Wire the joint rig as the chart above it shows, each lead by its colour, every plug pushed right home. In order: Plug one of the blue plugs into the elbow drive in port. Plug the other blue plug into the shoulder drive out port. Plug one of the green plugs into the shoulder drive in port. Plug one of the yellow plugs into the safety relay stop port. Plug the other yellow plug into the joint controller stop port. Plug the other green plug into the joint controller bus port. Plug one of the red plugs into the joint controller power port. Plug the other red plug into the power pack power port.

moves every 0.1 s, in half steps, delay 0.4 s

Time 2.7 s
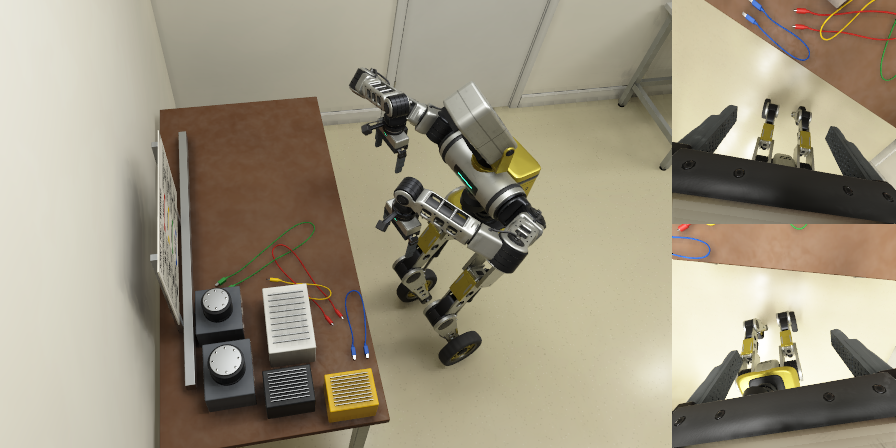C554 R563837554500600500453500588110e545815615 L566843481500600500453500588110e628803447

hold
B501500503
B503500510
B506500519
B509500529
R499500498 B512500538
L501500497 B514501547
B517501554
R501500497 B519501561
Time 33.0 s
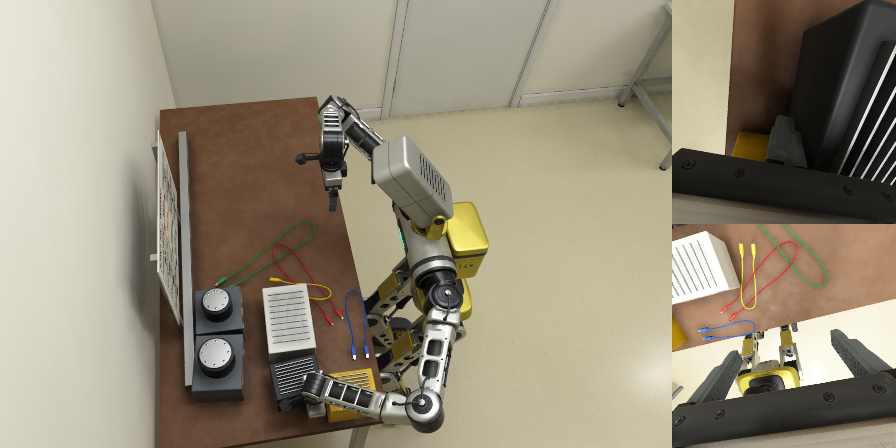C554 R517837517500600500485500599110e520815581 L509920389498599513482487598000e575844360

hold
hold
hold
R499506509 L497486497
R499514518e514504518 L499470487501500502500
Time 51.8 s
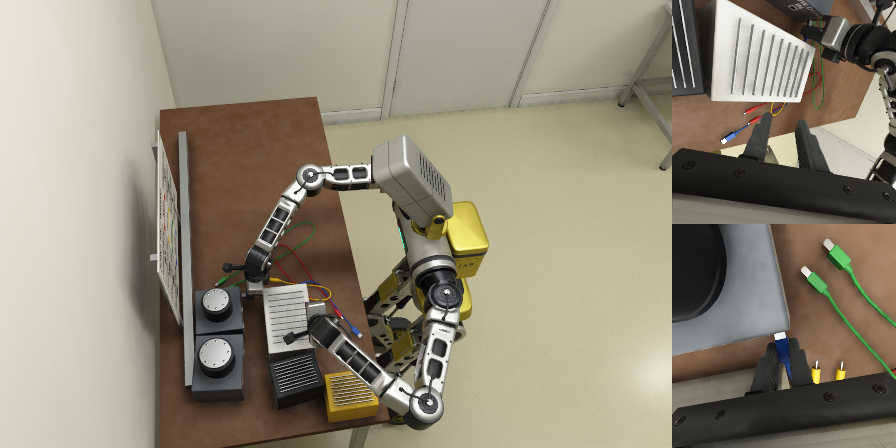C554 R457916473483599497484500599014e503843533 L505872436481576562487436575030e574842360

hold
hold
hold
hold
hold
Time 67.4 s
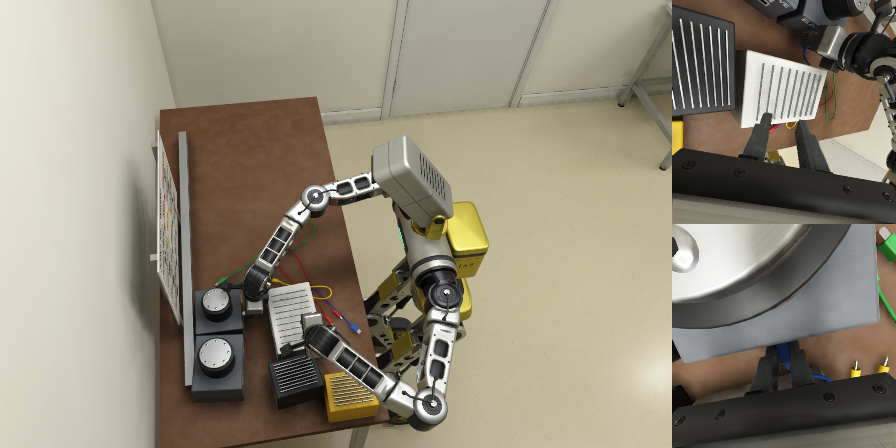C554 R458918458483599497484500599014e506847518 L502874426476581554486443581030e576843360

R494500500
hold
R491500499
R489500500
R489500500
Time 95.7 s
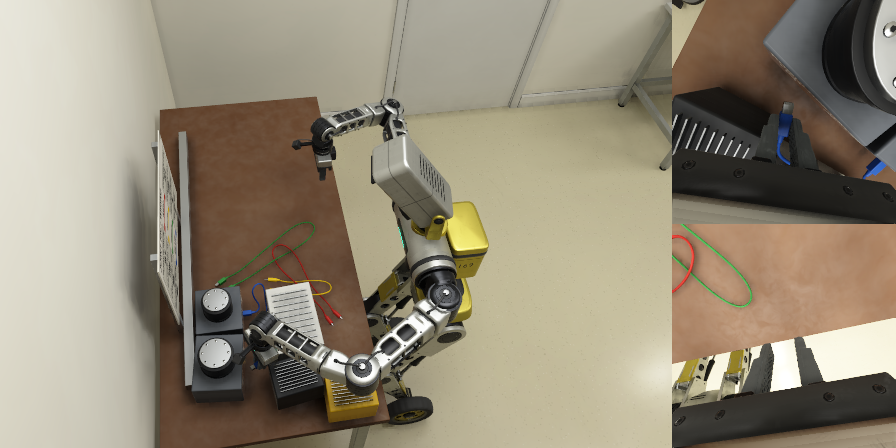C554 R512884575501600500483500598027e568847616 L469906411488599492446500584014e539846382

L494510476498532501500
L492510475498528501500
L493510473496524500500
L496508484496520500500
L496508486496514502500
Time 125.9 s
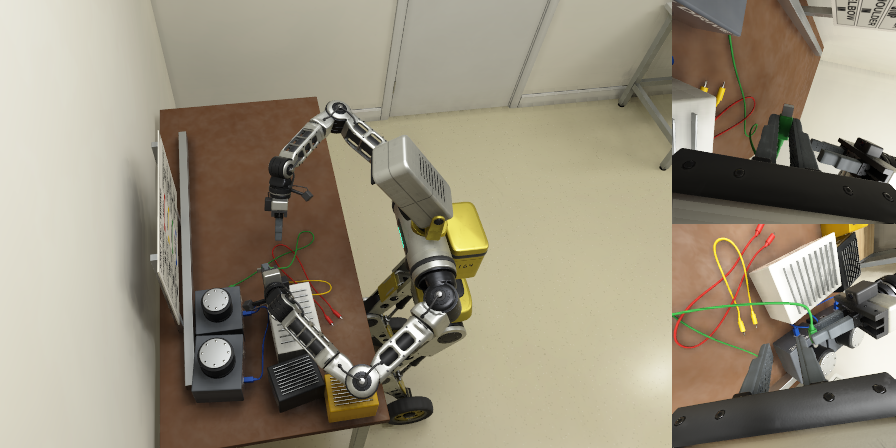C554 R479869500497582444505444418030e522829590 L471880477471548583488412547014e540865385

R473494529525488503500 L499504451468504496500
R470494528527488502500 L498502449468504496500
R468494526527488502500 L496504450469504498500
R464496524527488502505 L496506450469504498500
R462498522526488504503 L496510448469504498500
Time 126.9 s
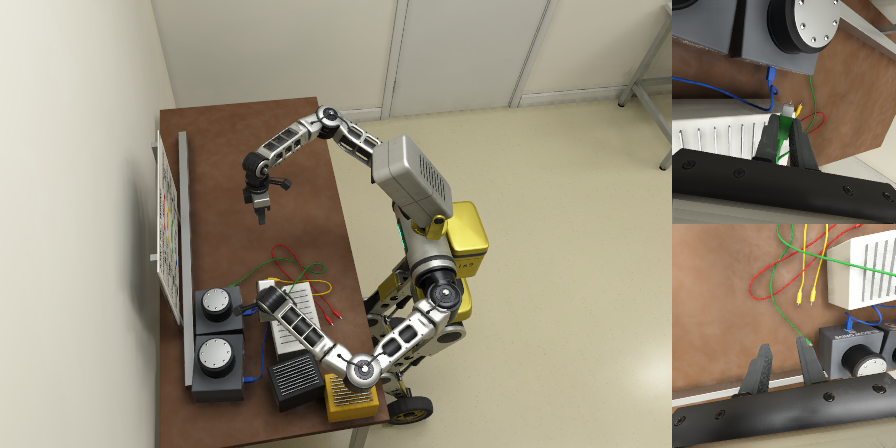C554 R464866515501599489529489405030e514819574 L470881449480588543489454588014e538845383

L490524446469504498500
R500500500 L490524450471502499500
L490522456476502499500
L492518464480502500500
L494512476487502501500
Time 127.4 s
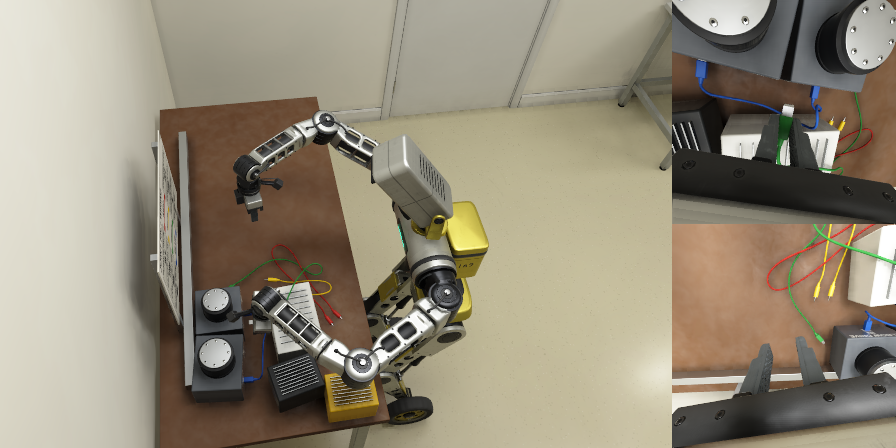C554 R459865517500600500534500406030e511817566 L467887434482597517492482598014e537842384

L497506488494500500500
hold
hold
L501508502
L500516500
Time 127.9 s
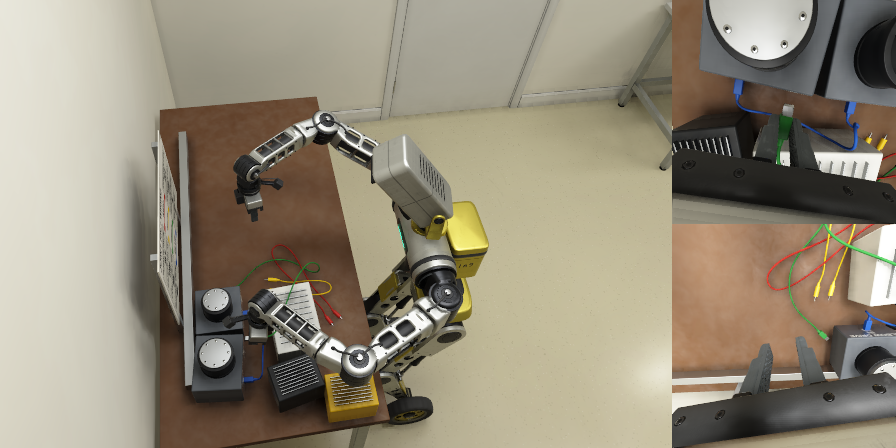C554 R459866517500600500534500406030e511817566 L465892425482598499494500600014e535841386

L500526500
L498532501501502502500
L498536501
L497536499e500508500
L497534499
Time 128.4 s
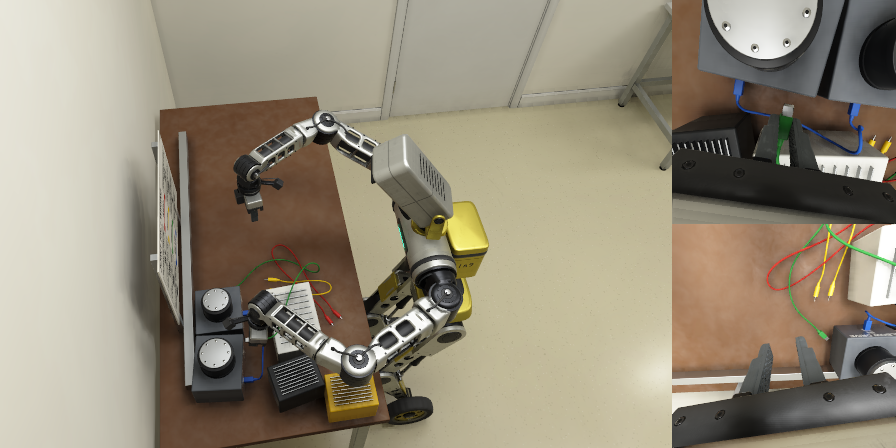C554 R459865517500600500534500406030e511817566 L465894425483598499493500600014e535841386

L497534499499500503500
R500500500 L499536498
L499536498
L497536499
L497538499
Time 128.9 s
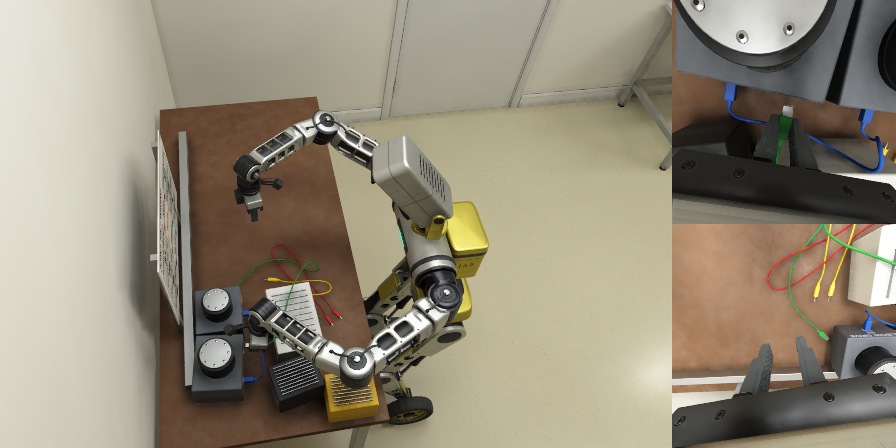C554 R459866517500600500534500406030e511817566 L465904425482598499494500600014e535845386

L497534497
L497528497
L497522499
L498514501
L500508500
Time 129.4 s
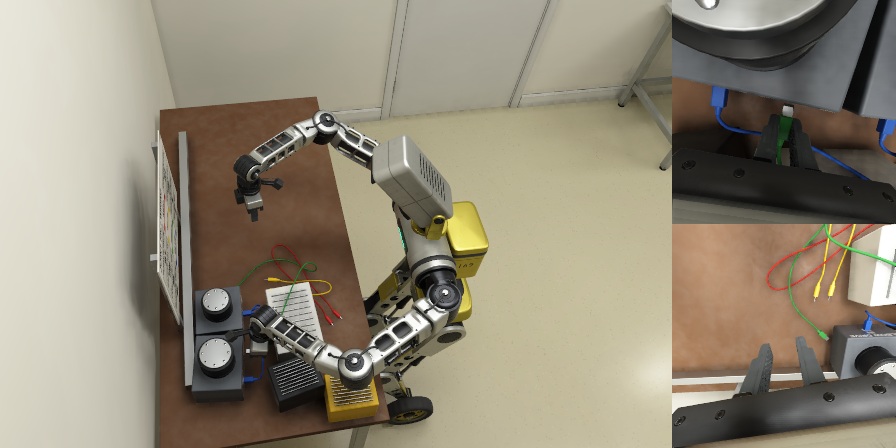C554 R459866517500600500534500406030e511817566 L464914424481598499494500600014e535849387

hold
hold
L500500500
hold
L497500499
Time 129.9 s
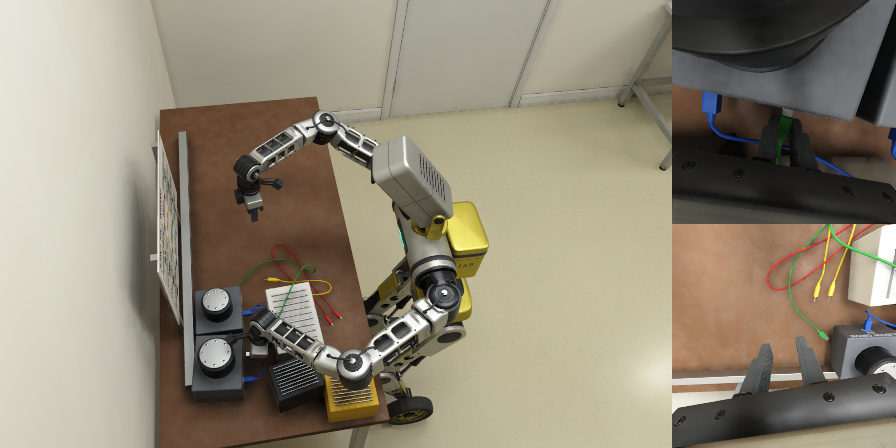C554 R459866517500600500534500406030e511817566 L464918424481598499494500600014e535852388

hold
L497500499
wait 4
L496502500
L494502500
L494500500
L496500500
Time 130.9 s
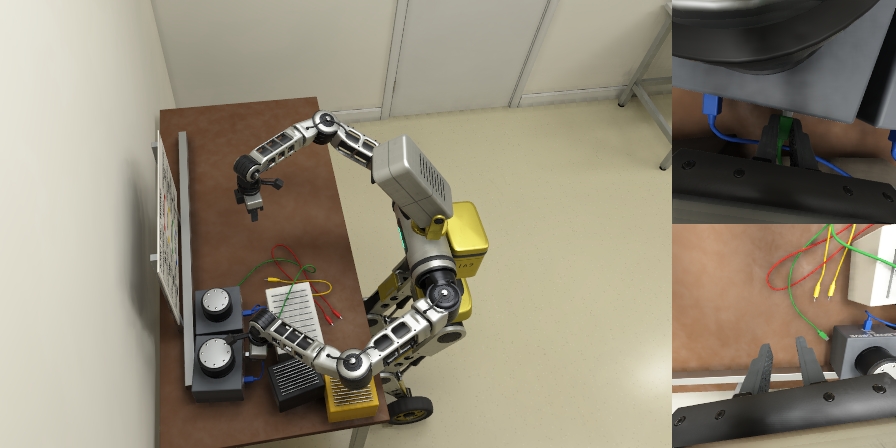C554 R459866517500600500534500406030e511817566 L463918424481598499494500600014e535852388

L494500500
hold
hold
hold
L494502500
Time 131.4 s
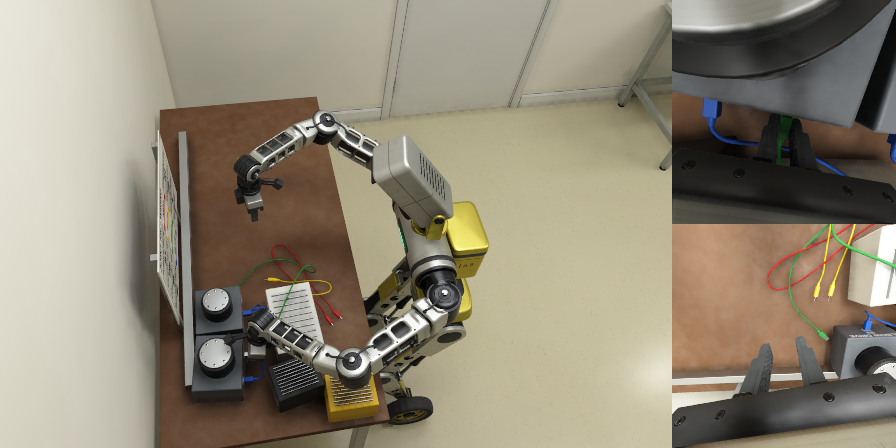C554 R459865517500600500534500406030e511817566 L463918424481598499494500600014e534852389

L493502499
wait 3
L496502500
hold
L496500500
L494500500
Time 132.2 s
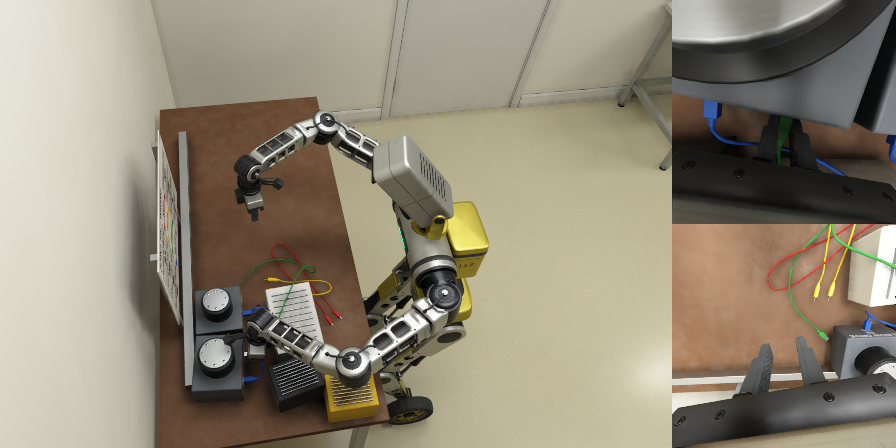C554 R459865517500600500534500406030e511817566 L462918424481598499494500600014e534852389

hold
L493500499
L491500499
L491500499
L491500499
L491500499
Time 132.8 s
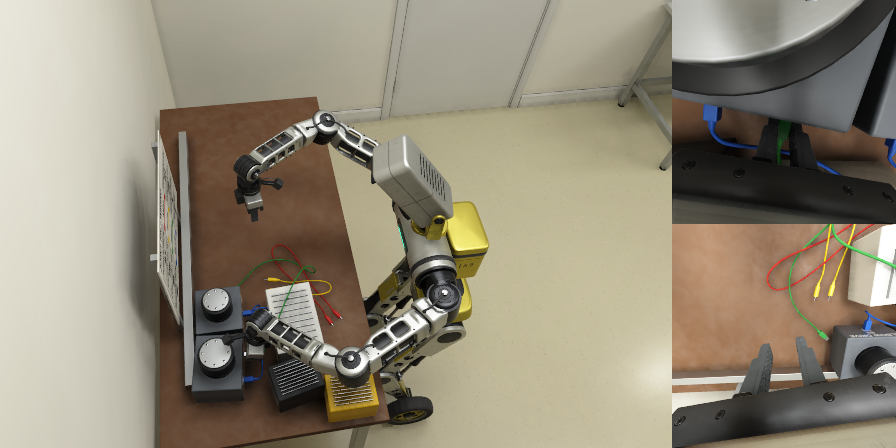C554 R459866517500600500534500406030e511817566 L461918424481598499494500600014e533852389

L489500500
L489500500500500500500
L489498500
L488500498
L487500499501500502500
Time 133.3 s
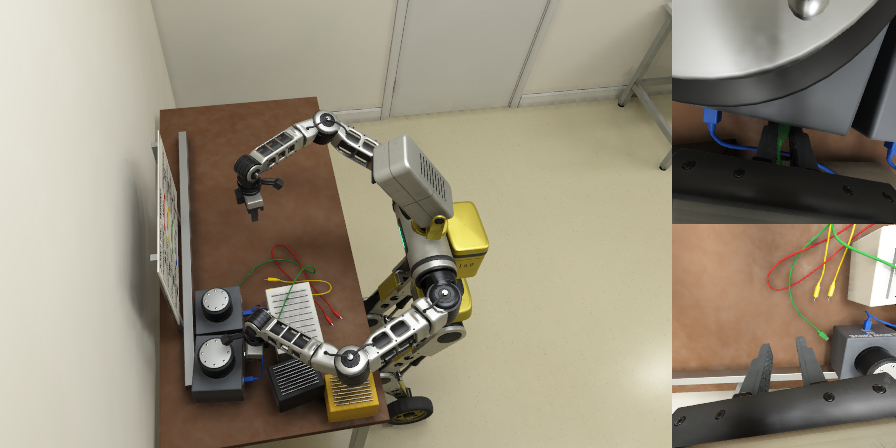C554 R459865517500600500534500406030e511817566 L461917424482598499494500600014e533852390

hold
L489498500500500500500
hold
L489500500500500500500
L488500498
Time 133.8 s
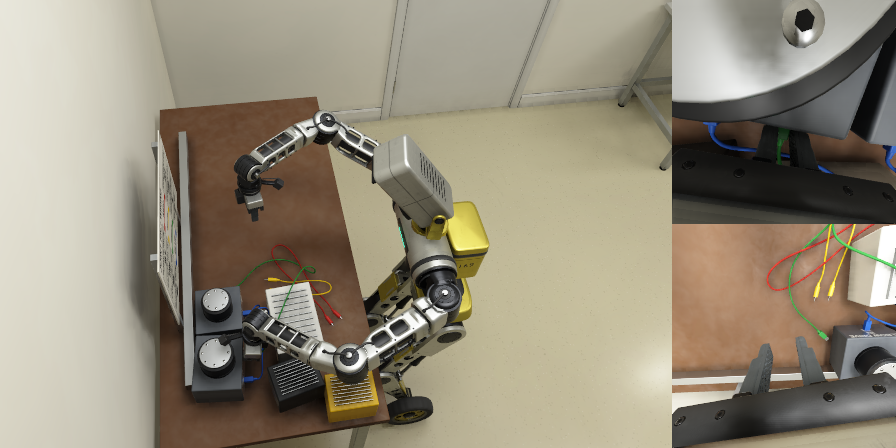C554 R459865517500600500534500406030e511817566 L460917424484599499494500600014e532852391

L488500498
L488500498500500500500
hold
L487500499
L487500499501500502500
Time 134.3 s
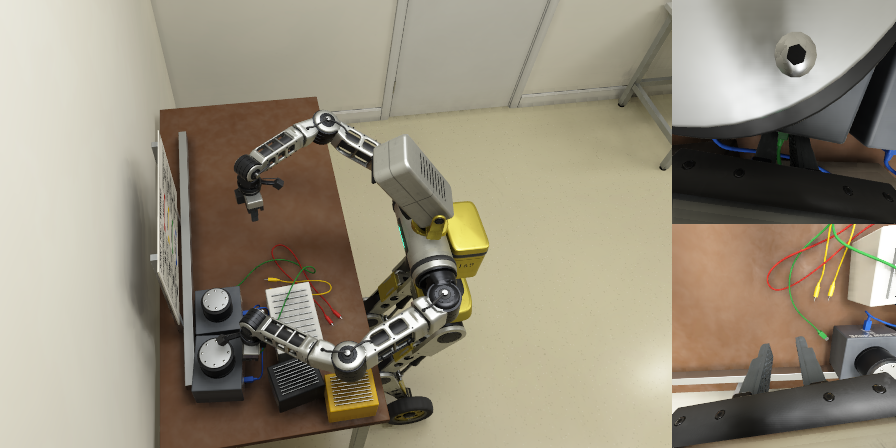C554 R459865517500600500534500406030e511817566 L460917424486599499494500600014e531852393

L497502499500500500500
hold
hold
hold
hold
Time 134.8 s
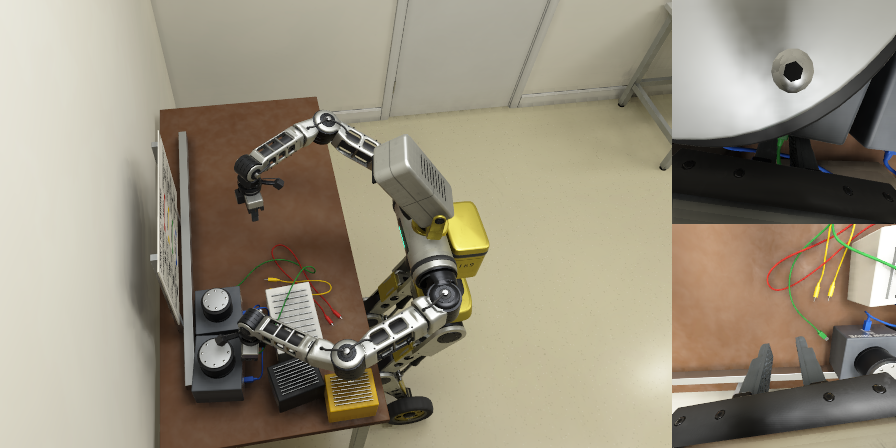C554 R460865517500600500534500406030e511817566 L460917424488599499494500600014e530852394

L498502501
L500502500
L503502501
L504502500
hold
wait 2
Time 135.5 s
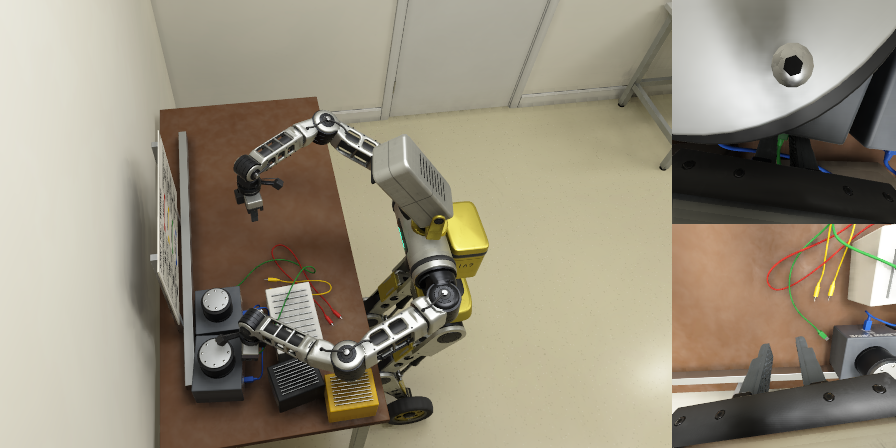C554 R459866517500600500534500406030e511817566 L460917424488599499494500600014e531852393

hold
hold
L504502500499500498514
L502502499499500498513
hold
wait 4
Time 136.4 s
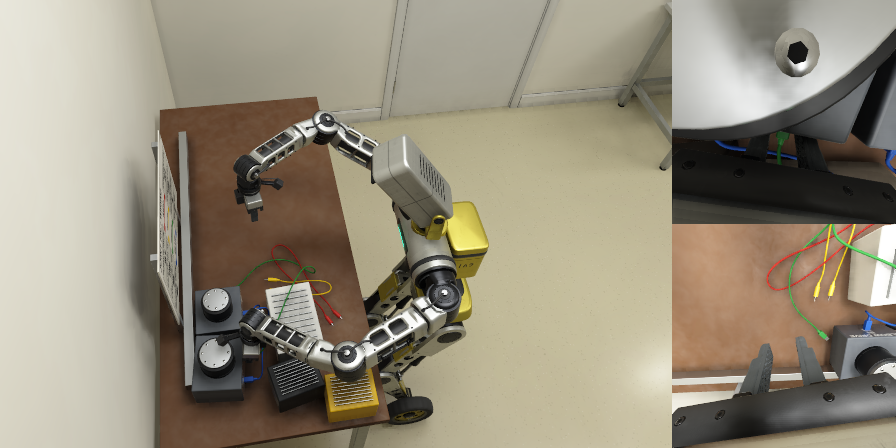C554 R459866517500600500534500406030e511817566 L460917424488599499494501600028e531852393

R500502504500492500500 L501488502
R500502511502484499500 L503474501
R499502518502476499500 L504462500
R497504523502470499504 L504454500
R497506523501466497500 L507448501
R497506523503466497497 L508446503
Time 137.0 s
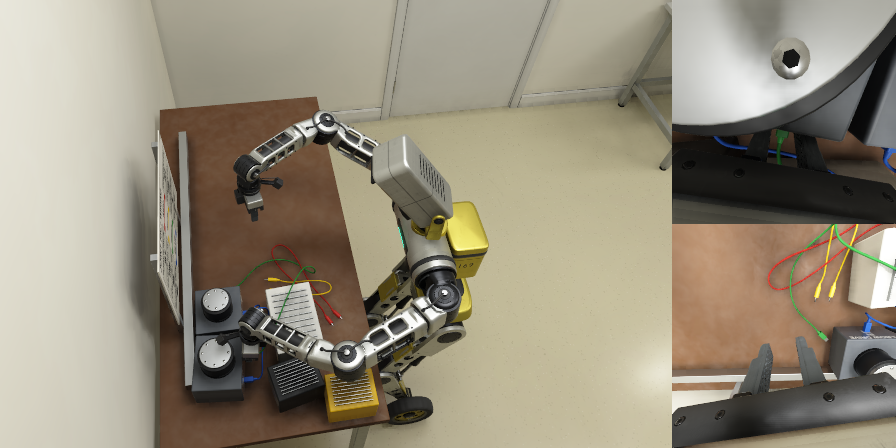C554 R459866518500600500538500407030e511818567 L460916424488599499494501600027e531851393

R497504523504466498500 L509444505
R496502521502466499500 L510442509
R498504520502466499500 L511446515502500499500
R498504520502466499500 L510454518
R498504520502466499500 L510472518500500500500
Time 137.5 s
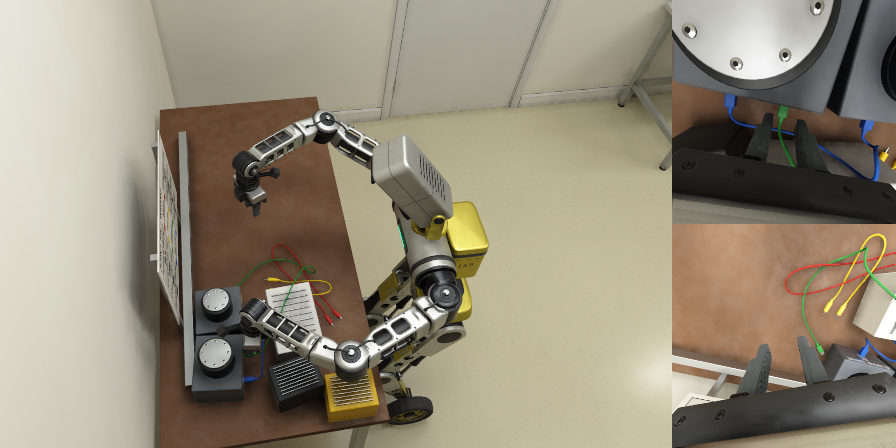C554 R458867524502600503563501423031e512819569 L462902424488599499494501600027e532845391

R498506520502466499500 L509490522497500499500
R498506520504466498505 L508500529496500500500
R498506520504466498500 L508502534496500500500
R498506520501466497497 L508500540496500500500
R497506519501466497500 L507500547497500499500
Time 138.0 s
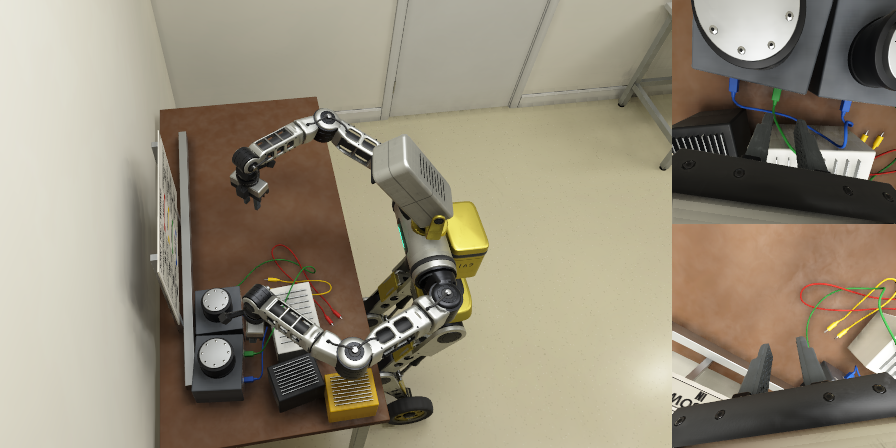C554 R458868529501600505585502447031e512821572 L465891429488599499493500600027e532840390

R497506519502466499500 L508500551497500497500
R496506517504466498500 L507500553497500497500
R498506516504466498500 L509498557496502500500
R498506516502466499500 L509500559
R498506516503466501500 L508502562496500500500
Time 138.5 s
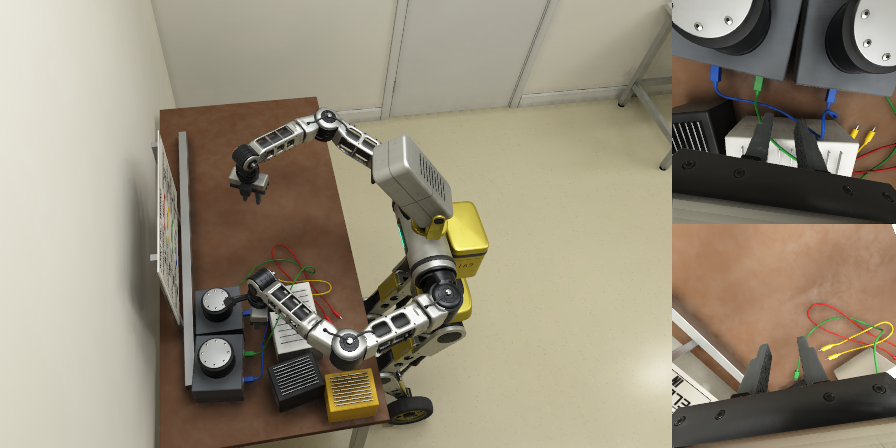C554 R457870535501600507597501478033e513822574 L467891440488599495493504600027e529839395

R497506514503466501500e506496510 L507502564
R497506514503466501500 L506500562497500499500
R499506513501466502500 L508498560496502500500
R497506514501466502500 L508498555496502500500
R497506514503466501500 L509498553497500499504
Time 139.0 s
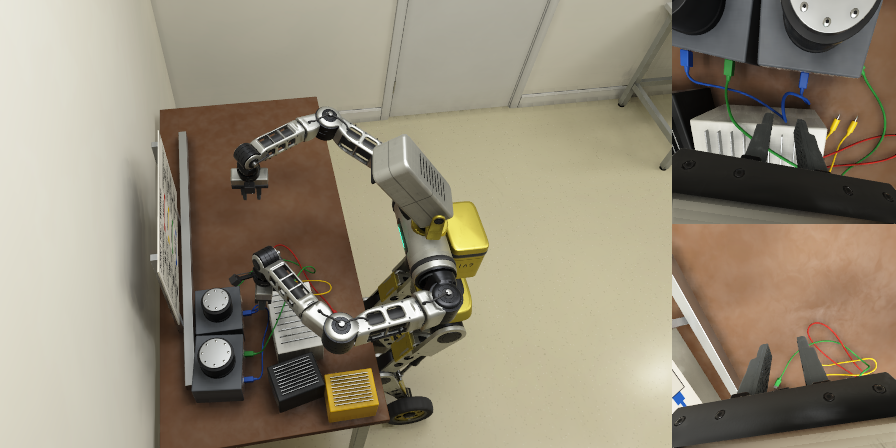C554 R456871539498600510599501511033e514824577 L469891456489599491494508599027e524838406

R496506512503466501500 L512502549497500499500
R496506512503466501500 L512506549497500499497
R498506512503466501500 L513514551498500501500
R498508512503466501500 L515522552498500501500
R498508512501468502500 L515530552497500499500
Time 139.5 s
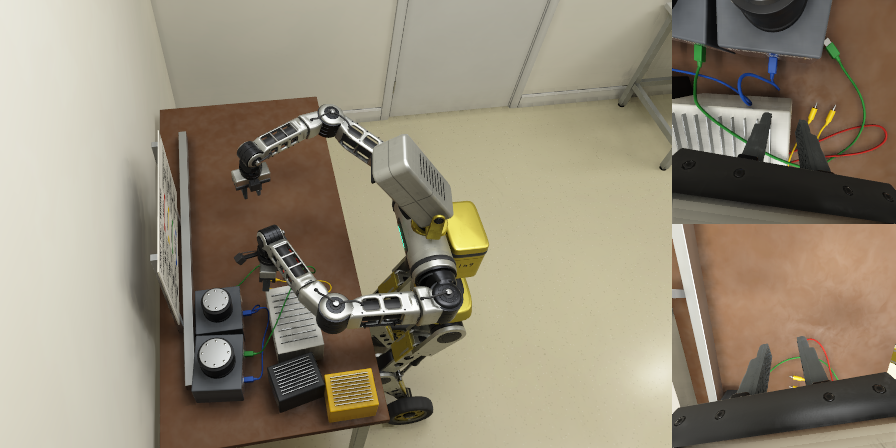C554 R456873543494599510591501542033e516824581 L471891471490599488495511599031e521837419

R498506512501468502500 L514536548497500499500
R498506512503466501500 L509540537498500501500
R498508512503466501500 L506540524498500501500
R498508510503466501500 L502540510
R498508510503466501500 L500542500
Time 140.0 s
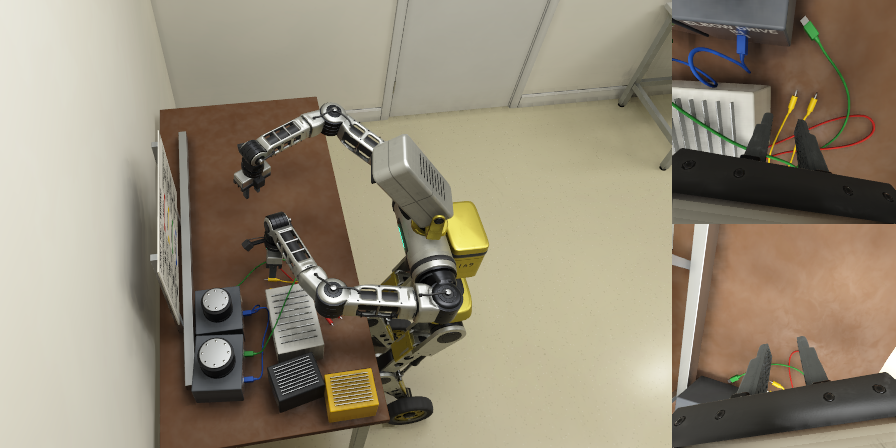C554 R455875546489599509573502569033e518826584 L475896485491599485495514599028e520839431

R499508507501470502500 L498542494
R499506507501474502500 L495538493
R500504504503480501500 L495532493
R501504502502486499500 L495524493
R501502502500494500500
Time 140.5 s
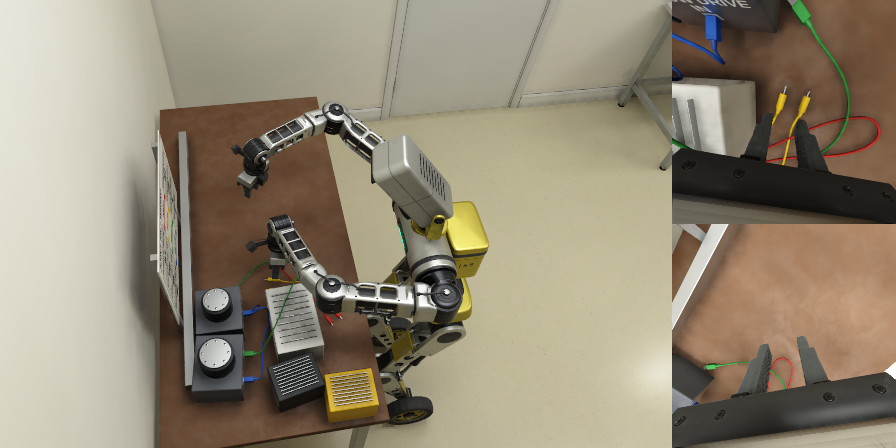C554 R454877549485599507547500588033e520828588 L476908489491598484495515599028e520845437

L499502498
hold
L500500500
hold
L500506500
